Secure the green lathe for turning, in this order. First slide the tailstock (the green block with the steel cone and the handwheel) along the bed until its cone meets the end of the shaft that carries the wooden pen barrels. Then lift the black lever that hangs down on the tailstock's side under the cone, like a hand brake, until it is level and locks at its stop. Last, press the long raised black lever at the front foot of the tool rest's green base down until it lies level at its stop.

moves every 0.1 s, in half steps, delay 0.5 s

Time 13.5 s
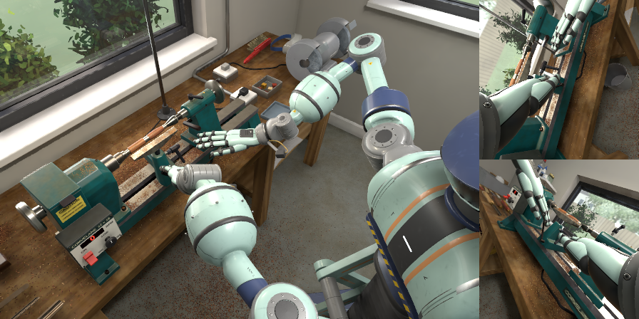C547 R497688420457590498410457499029t555604574i527644597m504654602r483648593e603619464 L461680374468594487531498405030t555396575i527357597m505347602r482354597e522630284

L499530494517498486500
R504500502 L504518496509498491500m499502502
L506508497506500495500
Lm500500501
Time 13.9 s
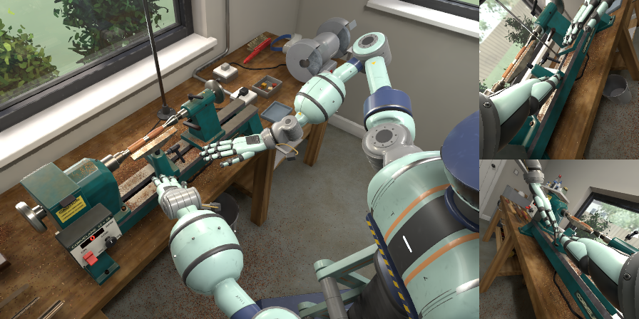C547 R500690415458590492411457486029t555604574i527644597m504654602r482645597e604619464 L457687371479598501531508405030t555396575i527357597m505346601r482355597e522638280

Lm500499499
hold
Lm500499498
Lm500498498
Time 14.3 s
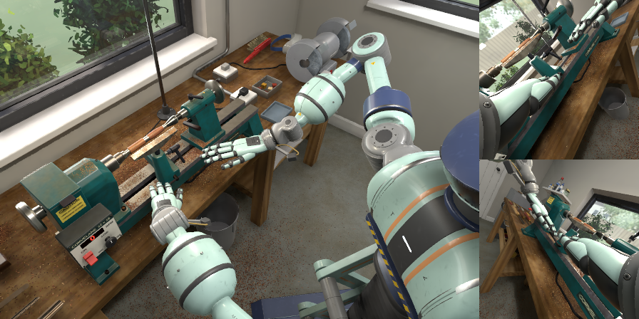C547 R500690414458590491411457484029t555604574i527644597m504654602r482645598e604619464 L456695371489598513533516407029t555396575i527357597m504347602r483355598e523648279

hold
L508488495498500498500m500497497e502492516
L509476493498502496500m500497496e499480514
L511458485497504494500e497472510
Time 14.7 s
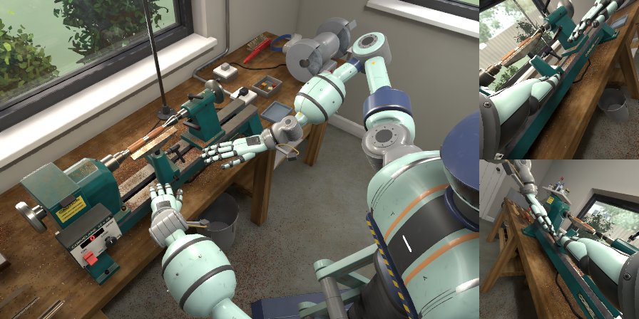C547 R500690414458590491411457484029t555604574i527644597m504654602r482645598e604619464 L456695371490598514533517407029t555396575i527357597m504348605r483355598e523648279

L512444479495506492500e499468508
R504500502500500500500 L513432471491508491500e499462510
L517428466487510491500
L518428462483510494500
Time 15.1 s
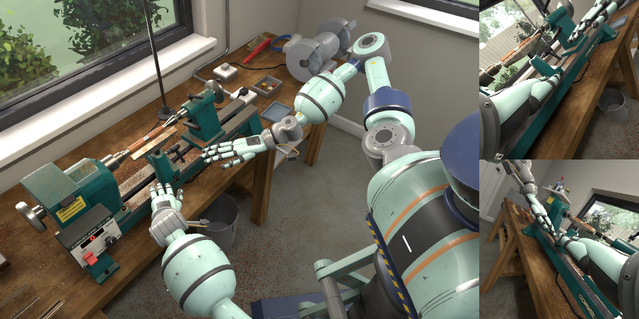C547 R500690414458591491411458484029t555604574i527644597m504654602r482645598e604619464 L456694370491599513533516407030t555396575i527357597m504346602r483355598e522645278

L518434460481510494500
L515450468485508495500
L512466481490506497500
L507482491
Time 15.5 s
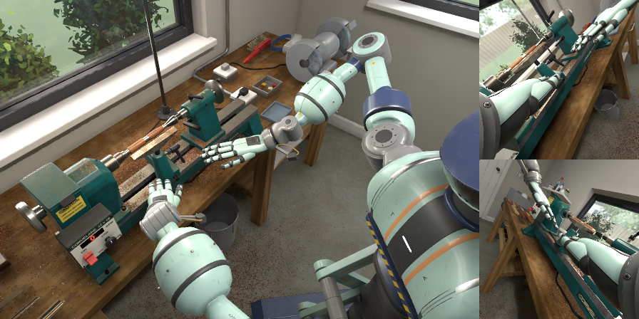C547 R500690414459591491411458484029t555604574i527644597m504654602r482645598e604619464 L458684366496599510529511405030t555396575i527357597m504346601r483355598e521638276

L506494497
hold
hold
hold
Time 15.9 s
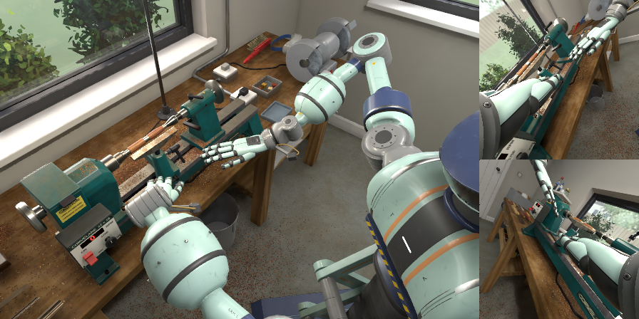C547 R501690414459591491411458484029t555604574i527644597m504654602r482645598e604619464 L460669358501600498522497402030t555396575i527357597m504346601r483355598e521627276

hold
hold
hold
hold
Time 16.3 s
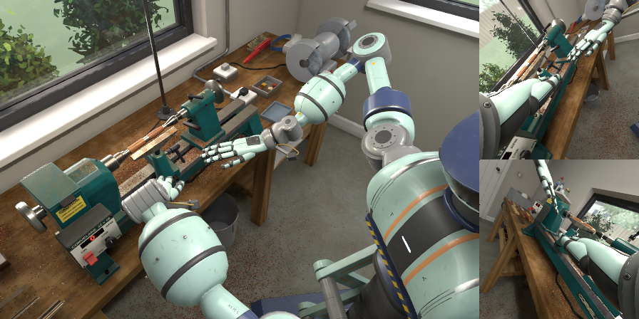C547 R501690414459591491411458484029t555604574i527644597m504654602r482645598e604619464 L461668357501600496521496402030t555396575i527357597m504346601r483355598e521627276

hold
hold
hold
hold
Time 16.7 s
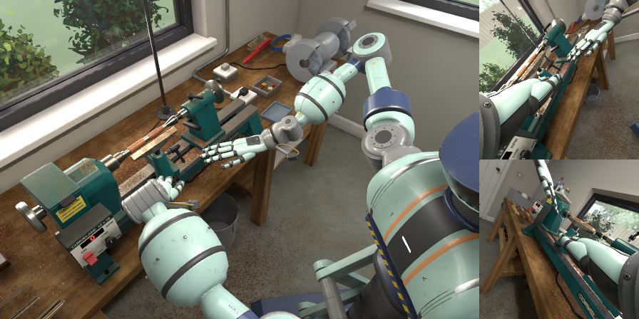C547 R501690414459591491411458484029t555604574i527644597m504654602r482645598e604619464 L461668357501600496521496402030t555396575i527357597m504345601r483355598e521627276

hold
hold
hold
hold
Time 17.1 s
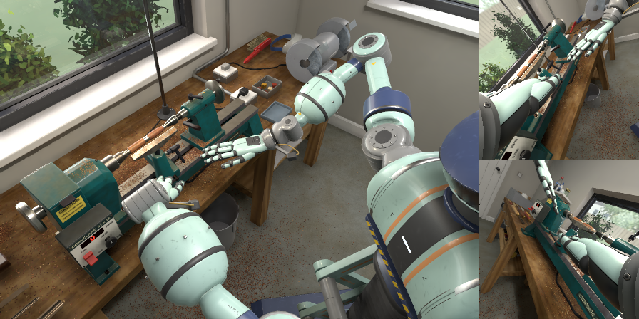C547 R501690414459591491411458484029t555604574i527644597m504654602r482645598e604619464 L461668357501600496521496402030t555396575i527357597m504345601r483355598e521627276

done
